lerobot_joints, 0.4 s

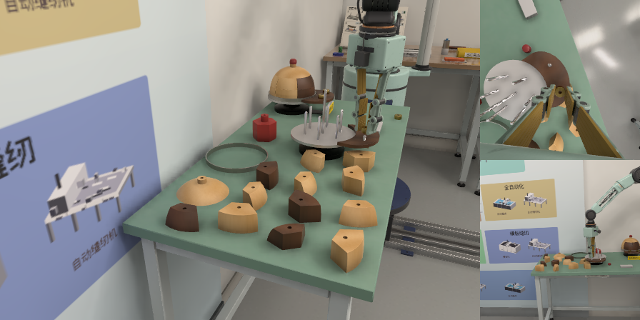R joints 13 40 92 0 48 -145, 840 -181 119, 0 0 -100, 74 68 0, 25. Torso joints 41. Base. Camera 1923 -397 512, -90 -12 -43, -12 99 -2
{"j1.pos": 12.6, "j2.pos": 39.9, "j3.pos": 92.1, "j4.pos": 0.0, "j5.pos": 48.1, "j6.pos": -145.2, "grip.pos": 14, "t1.pos": 41.0, "forward.pos": 0.0, "left.pos": 0.0, "turn_left.pos": 0.0}

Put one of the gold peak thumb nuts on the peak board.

{"j1.pos": 12.8, "j2.pos": 40.1, "j3.pos": 92.1, "j4.pos": 0.3, "j5.pos": 48.0, "j6.pos": -145.5, "grip.pos": 0, "t1.pos": 41.0, "forward.pos": 0.0, "left.pos": 0.0, "turn_left.pos": 0.0}
